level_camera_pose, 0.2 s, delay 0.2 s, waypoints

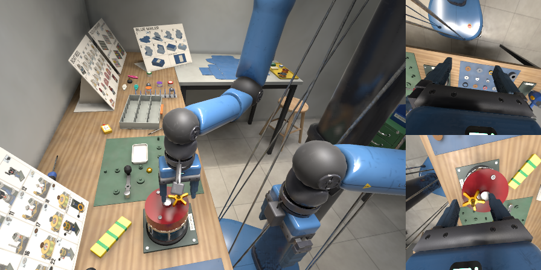R -20 489 369, 0 100 0, -98 0 -22, 68. L 202 453 244, 0 100 0, 21 0 -98, 94. Base. Camera 645, 6 61 79, 100 -9 0
R495622342500600500402500478068 L551613311500600500521500402094 B500500500

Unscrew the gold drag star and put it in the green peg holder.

R495625342500600500402500479068
